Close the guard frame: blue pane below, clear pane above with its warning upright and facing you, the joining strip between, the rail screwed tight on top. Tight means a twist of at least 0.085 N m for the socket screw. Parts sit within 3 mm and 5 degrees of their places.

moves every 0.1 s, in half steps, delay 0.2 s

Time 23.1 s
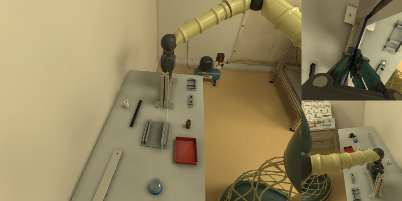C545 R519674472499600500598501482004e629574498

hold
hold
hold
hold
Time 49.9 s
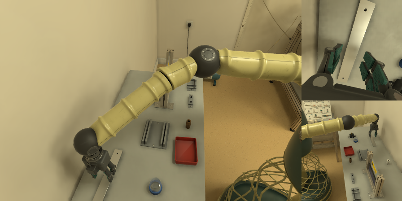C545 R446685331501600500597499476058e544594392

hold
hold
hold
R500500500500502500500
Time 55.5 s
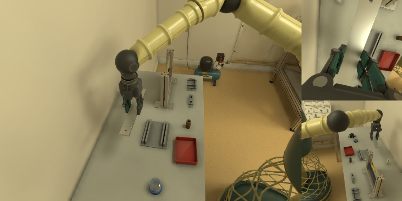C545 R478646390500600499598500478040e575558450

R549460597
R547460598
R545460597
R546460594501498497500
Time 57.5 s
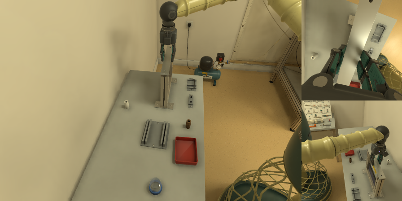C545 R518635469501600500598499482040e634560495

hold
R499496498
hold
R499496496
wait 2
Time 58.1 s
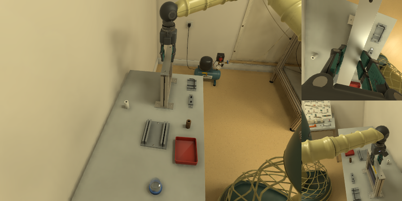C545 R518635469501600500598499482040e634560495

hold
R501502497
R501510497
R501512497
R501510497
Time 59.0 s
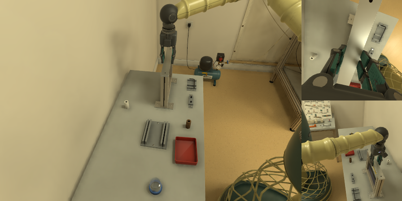C545 R518637469500600500598500482040e634561495

R499502498500500500520
hold
hold
R500500500
hold
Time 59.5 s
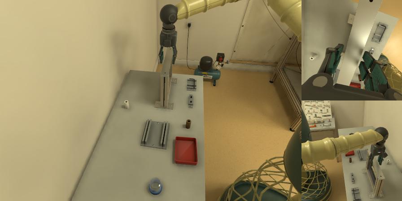C545 R518638469500600500598499482060e634561495

hold
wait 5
R501480497
R505460496
R524454489
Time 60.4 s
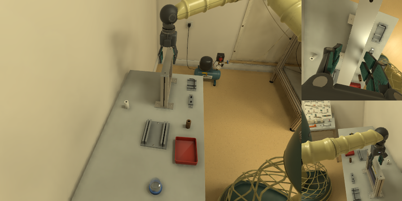C545 R519638469501600500598499482060e634561496

R548464481500500500464
R572490475
R585514470
R587538469
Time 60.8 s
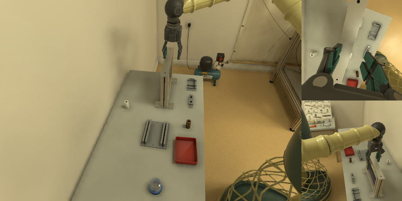C545 R525629466500600500598500482055e639558496

R579552472
R570568477
R560578479
R548588481
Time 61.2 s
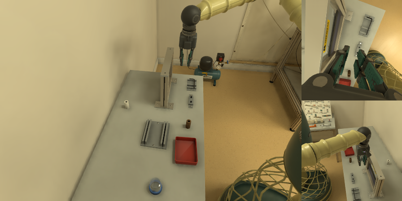C545 R543638460500600500598500482024e653562501

R538594482
R529598487
R523602492
R515604495
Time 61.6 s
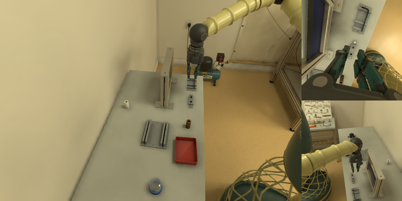C545 R553658456500600500598500482024e659570504

R506600494e479536505
R500580494
R498560494
R499542498
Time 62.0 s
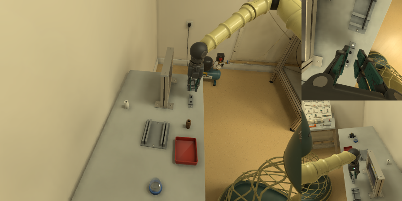C545 R556680455501600499598499482024e656577505

R501532502
R501518502
R502506499
hold
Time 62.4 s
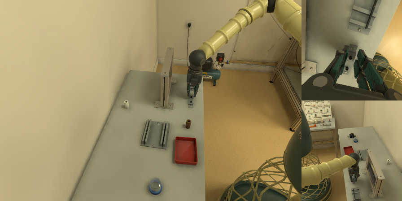C545 R555688455501600500598499482024e652580506

hold
R500504500
R501510502501500502500
R501514502
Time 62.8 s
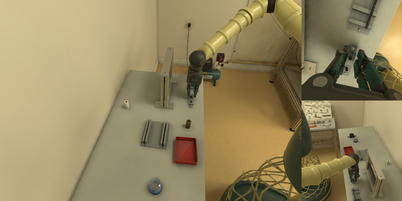C545 R556689455500600500598500482024e652580506

R500512500
R499508498
hold
hold
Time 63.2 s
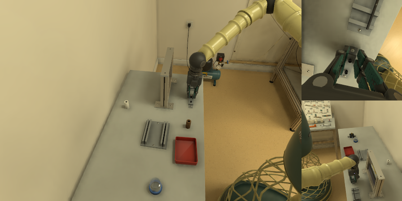C545 R556692455500600500598500482024e652581506

R502498499500500500476
hold
hold
R499500498
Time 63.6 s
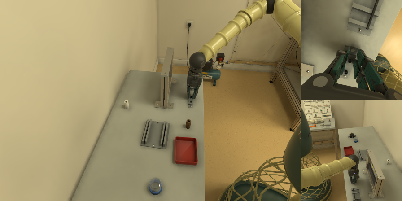C545 R556692455500600500598500482014e652581506

hold
hold
R500478500
R500456500
R498432501
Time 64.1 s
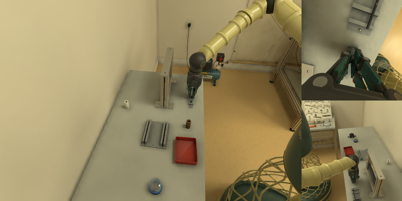C545 R556692455500600500598500482008e652581506

R496424501
R494428502
R496442499
R496468499
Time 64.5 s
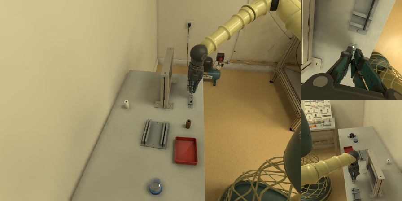C545 R555679456499600500598501482008e656577506

R497490499
hold
hold
R499470503502486499500e509498501
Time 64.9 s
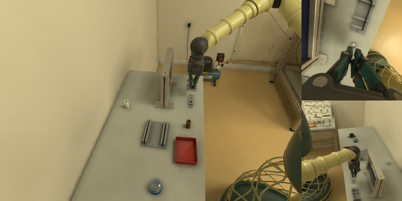C545 R555671456500600500598500482008e657574505

R493438509502470499500
R482416521500458500500
R469408532500452500500
R460410542499450498500
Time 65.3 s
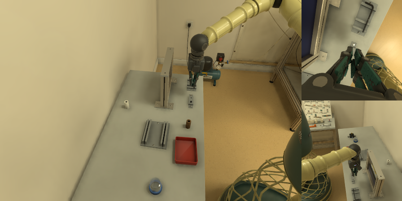C545 R554665457500600500600500492008e659574505

R456414550501450497500
R454422557502450499500
R453428559500450500500
R449434565500448500500
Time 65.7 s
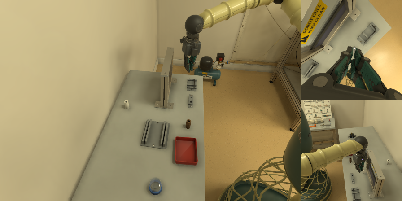C545 R546646466500600500596500528008e659568504

R444436569503448501500
R444440569503450501500
R443444567502450499500
R444456569502452499500
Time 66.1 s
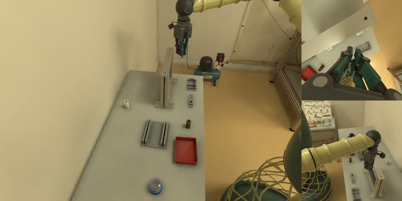C545 R536631480500600499578500562008e653565502

R446472568503456501500
R461502552503464501500
R478526533503474501500
R492536513
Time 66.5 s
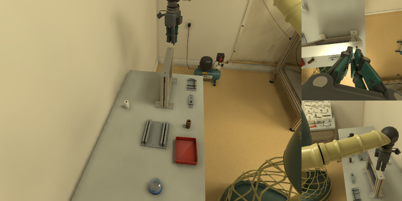C545 R524622495501600499552500585008e644563499

R499530503501496502500
R501520497
hold
hold
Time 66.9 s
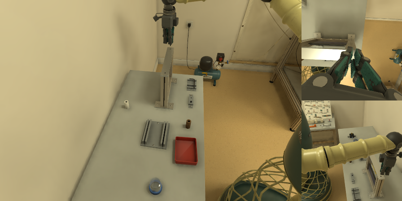C545 R521628500500600500541500591008e641565499

hold
R502506499
R502512499
R500510500
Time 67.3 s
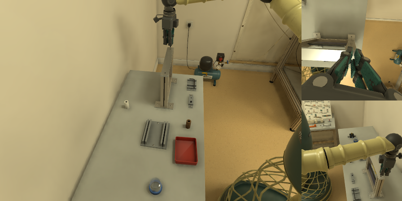C545 R521629500500600500541500591008e641566499

hold
hold
hold
hold
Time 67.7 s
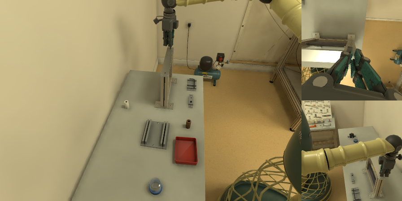C545 R521631500500600500541500591008e641566500

R499508496
R498514494
R499510496
R499502498
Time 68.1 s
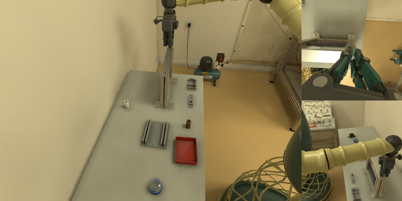C545 R521632500500600500541500591008e641567500

hold
hold
R499502498
R500506500
R501508502
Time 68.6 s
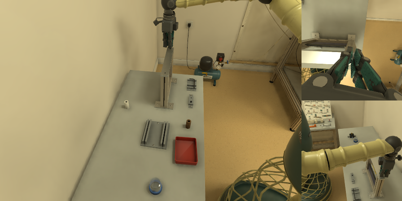C545 R521633500500600500541500591008e641567500

R503508501500506500500
R503504501502532499500
R506504504500562500500
R509504507500586500500
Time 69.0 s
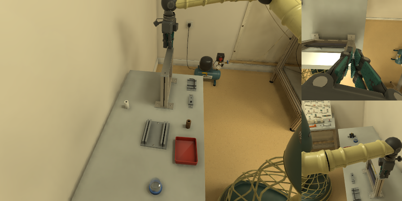C545 R521634500500600500545500589008e641567500

R511504507500600500500e510496503
R513504506500604500500
R512502504499604498500
R513502502499604498500
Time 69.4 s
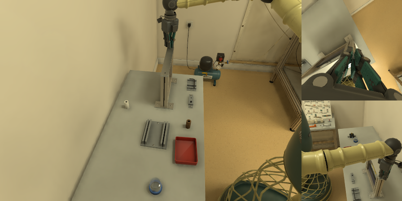C545 R522634502499600500590501544008e642566500

R513502500499604498500
R514502497502604499500
R515502495502604499500
R512504492499604498500
